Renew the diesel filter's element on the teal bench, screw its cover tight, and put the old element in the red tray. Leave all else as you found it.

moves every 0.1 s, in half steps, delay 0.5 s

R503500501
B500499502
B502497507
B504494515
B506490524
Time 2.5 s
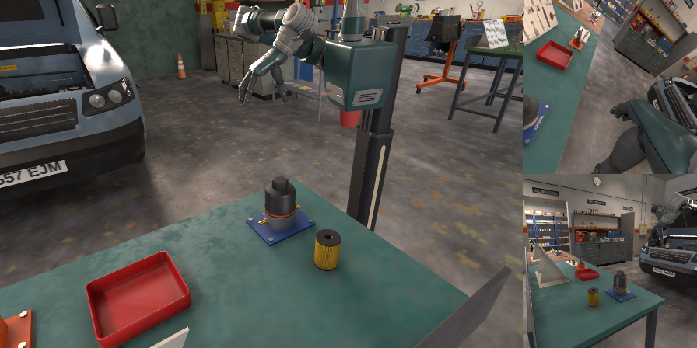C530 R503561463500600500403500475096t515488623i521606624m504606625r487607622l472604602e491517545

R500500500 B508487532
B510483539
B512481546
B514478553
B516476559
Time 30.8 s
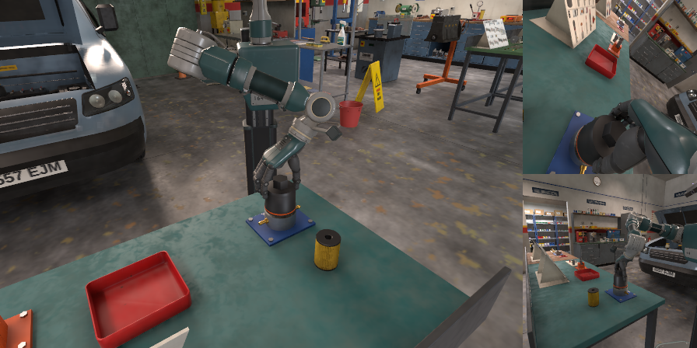C530 R511604414500600500411500454073t514504626i521592626m504591625r488589621l472590609e459525442

R502492502500382498500e404506536
R503492504500388500500e432490534
R503492504502410500500e461480526
R503492504502430498500e480484517
R503492504502440498500t500532497i500477499m502490499e487494510
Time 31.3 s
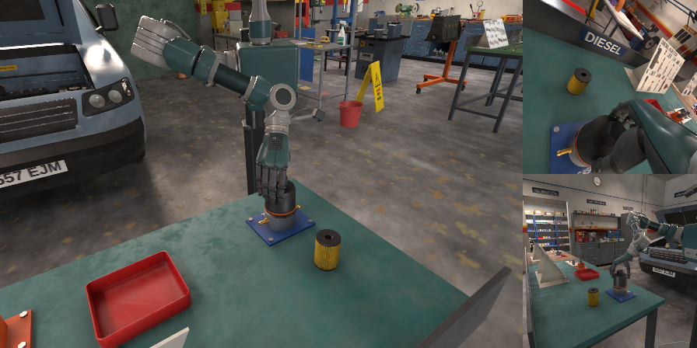C530 R511604414499600500495500400073t516503626i520591625m503590625r488588621l472590609e437520447

R504492501500446498500e482520503
R504490501500466500500
R505490503502486500500
R505492503
hold
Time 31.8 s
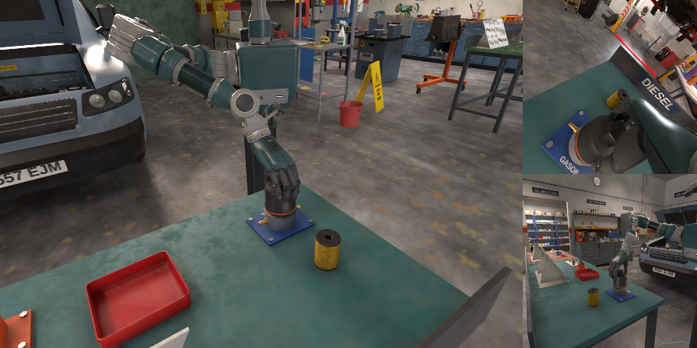C530 R510604414499600500572501431073t516504626i520592625m503591625r488588621l472590609e422518453

hold
R505490503t501516500i500489501m500495500
R505488503500504500500t501500500i500499500m500499500e494510499
R503488504500508500500t500499500i500501500m500501500r500501500l500501500e492514499
R503490504500516500500t500499500i500502500m500502500r500502500l500502500e492508501
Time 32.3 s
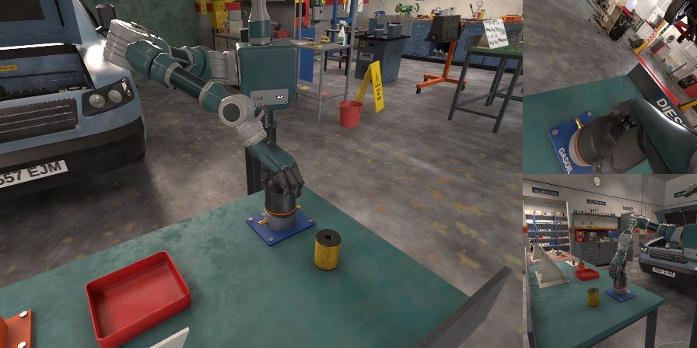C530 R510604414500600500588500452073t514504626i521592625m504591625r488588621l472590609e420521454

R501498504500534502500t500499501i500503500m500503500r500503500l500503499e495516497
R502502502500554502500t501498501i500503500m500503500r500504500l500503499e497532490
R502504502500566500500t501491499i500508500m500511500r500510500l500508497e500544486
R500502500500576500500t501490498i500509499m500512500r500513500l500512494
R502500502500592500500t501491498i500507499m500509500l500510495
R505500503498604500500t500494498i500503499r500506500
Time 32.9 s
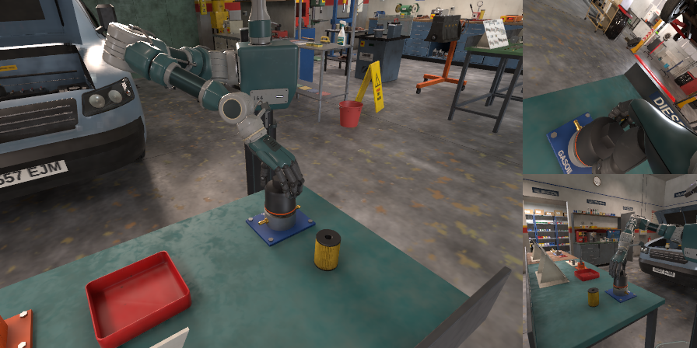C530 R511602414500600500585500448078t514501625i521594625m504593625r487589621l472591609e419523454

R505502503498612500500r500504500l499505497
R502502502500616502500
R500502502500620502500t500499500
R501502504500620502500
R501504506500618502500e600504482
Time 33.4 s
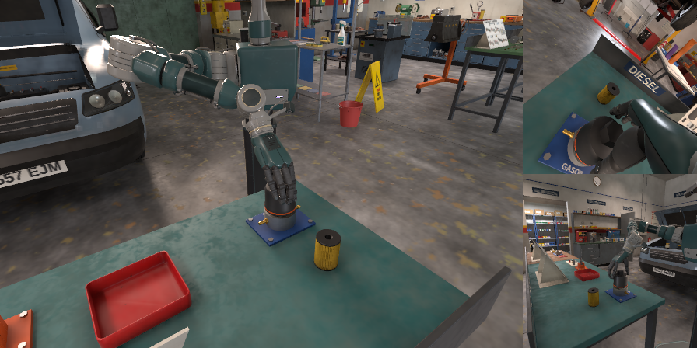C530 R510603414500600500541500409096t515491624i521603625m504606625r487603621l473599605e422529450

R501502504502618502500e596494490
R501502504502618502500e584492496
R501502504502620502500e570504498
R501500504500618500500e559504500
R502500502500618500500t500504501i500496501m500496500r500495500l499500500e544510500
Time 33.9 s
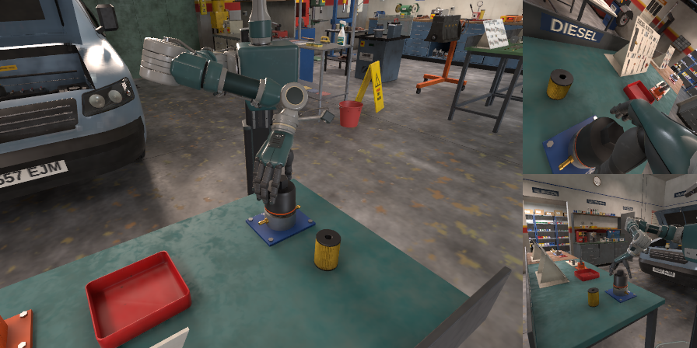C530 R511603414501600499446500416096t515488623i521606624m504606625r487607621l473601604e445530442

R502498502500618500500t500507502m500498500
R502500502500600500500t501500500m500499500r500499500l500498501
R500502502500558500500t500503500i500494500m500496500r500496500l500495503
R500502502500520500500t500507500i500489500m500490500r500491500l500491504
Rt500513500i500488500m500488500r500488500l500490503
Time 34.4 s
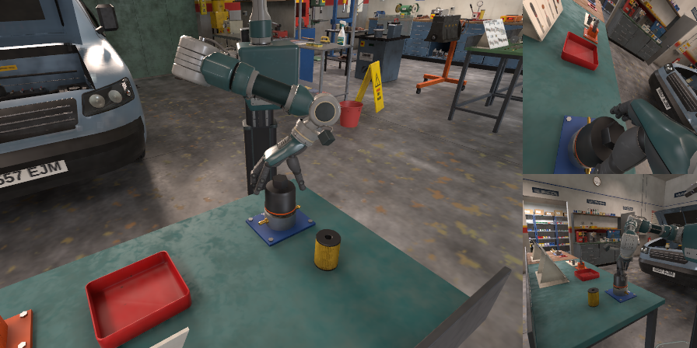C530 R510604414500600500400500503096t515488623i521606624m504606625r487607621l473601604e464530441

R503502504500482500500t500512500i500488500m500488500r500488500
R502500502500440500500i500499500m500489500r500495500
R500498502500400500500t500513501i500493501m500499500r500496500l500502500
R500498502500382500500t500528500i499485501m500497500e489458510
R500496502500380500500t501540496i499478499m501494499
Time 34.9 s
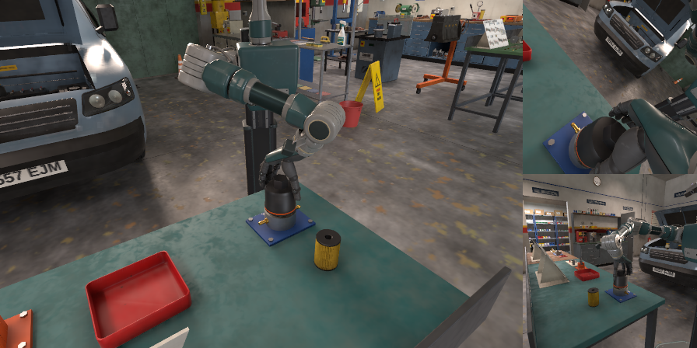C530 R510604414500600500424500565089t515494624i521596625m504600625r488599622l472594607e466534440

R501498504500380500500t500538496m501492499
R499498504500378500500t500539495i499476498m501490499r500498500l500498500
R499496504498378500500t500538495i499475498
R498496502498380500500
R498496502500380502500
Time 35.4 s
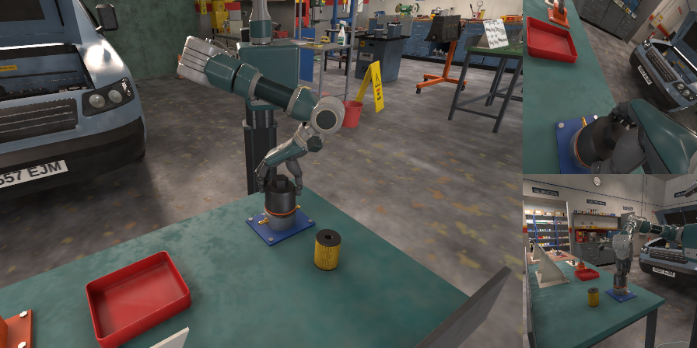C530 R511604414500600500401500513075t516501624i521591626m504591626r488588621l472590609e466529441

R498494502500380502500e400484524
R498494502500380500500
R498494502500380498500
R498494502500382498500e402508536
R498494502500390498500e434488536
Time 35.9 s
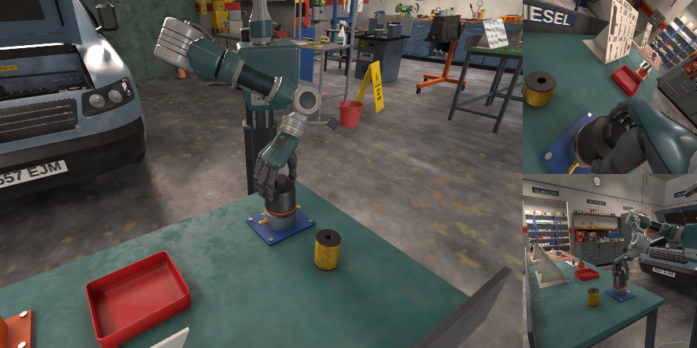C530 R511604414500600500439500421073t516503625i522591625m504591625r488586621l473587609e452521444

R498492502500412498500
R500492502500430498500t499536495m500488499r500499500
R500492500500440498500r500494500
R500492500500448498500e476532499
R502492500500468498500
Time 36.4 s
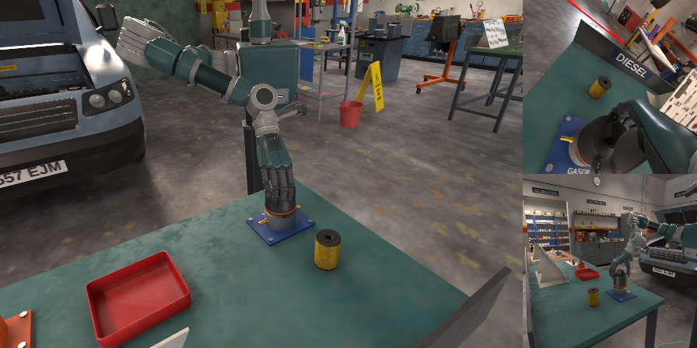C530 R511604414499600501537501407073t517504625i522592625m504592625r487586621l472588609e427520451

Rr501497500
hold
hold
Rt499526498i499481500m501491500r500498500e494508501
R500490500500504500500t500508500i500495500m500497500r500499500e492510501
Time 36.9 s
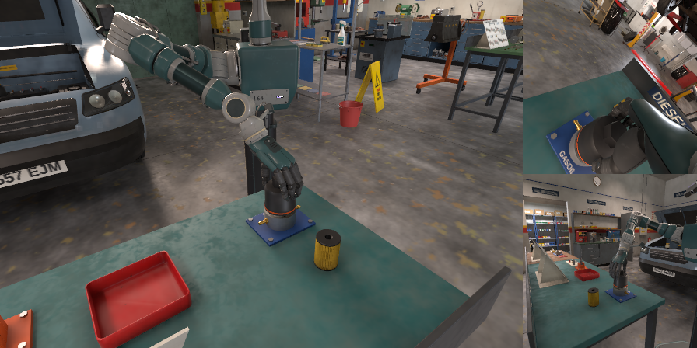C530 R511603414499600500585501447073t516504625i521592625m503592625r487585622l472588609e421519454

R500490500500508500500t500499500i500501500m500501500r500501500l500501500e494514499
R502492502500516500500t500499500i500501500m500501500r500501500e494510499
R503494504500534500500t499498500i499502500m500502500r500502500l500502500e493516497
R503500504500552500500t500499500i499502500m500503500r500503500l500503500e495532493
R503504504500564500500t500494500i499506500m500506500r500509500l500507497e500540488
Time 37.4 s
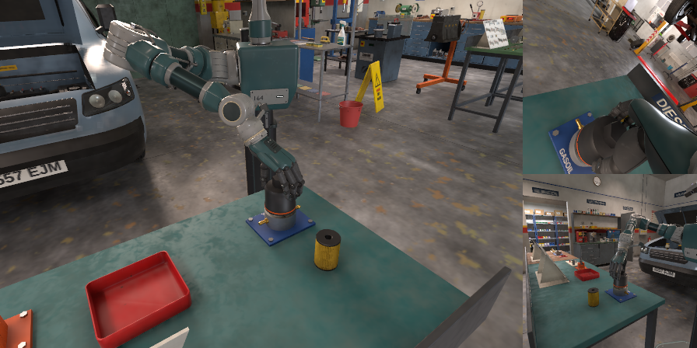C530 R511603414500600500588500452073t516504625i522592625m504592625r488585622l472588609e419522454

R502502502498576500500t500489499i500509500m500511500r500517500l500512494
R502500502498590500500t500488498i500509499r500514500
R504500501498604500500r500509500
R504502501500612500500r500505499l499506497
R502502502500616502500t500499500l499506497
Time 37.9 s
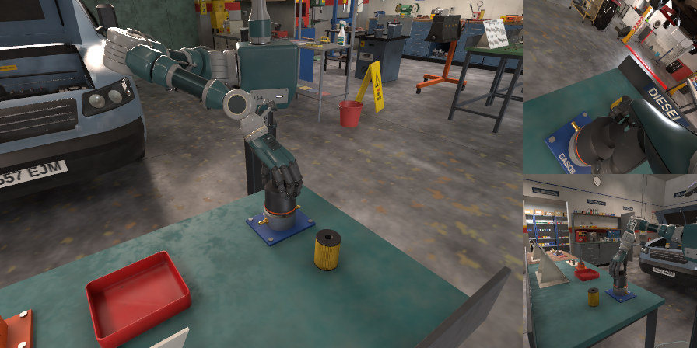C530 R511602414500600500575501434079t516501625i521595625m504595626r487587622l472590609e418526453

R503502504500616502500
R503502504500616502500r500501500
R503502504502618502500e602502481
R501502504502618502500e593496489
R501500506500618502500e589486498
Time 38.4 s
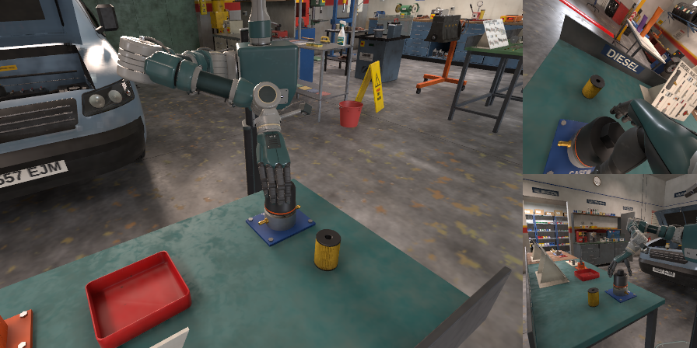C530 R511603414501600500505500400096t516488623i521606624m504606626r487604622l473599605e430529446

R501502506502616502500e575496500
R503500504500616500500e563500501
R502500502500616500500t499504501i500496501m500496499r500495500l500497502
R500500502500618500500t500507502i500493502m500498500
R500500502502600500500t499500500i500496501m500500499r500499500l500499500
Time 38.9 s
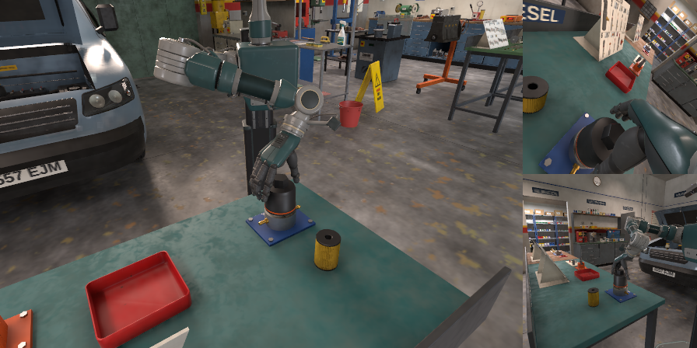C530 R511603413501600499418500442096t516488623i521606624m504606626r487607621l472604602e454530441

R500502502500558500500t500503500i500493500m500496500r500496500l500497502
Rt500507500i500489500m500490500r500491500l500493503
R503502504t500513500i500489499m500487500r500488500l500490504
R503500504500482500500t500512500i500490500m500488500r500488500e508494501
R501500504500440500500t500510500i500501500m500490500r500495500l500493502
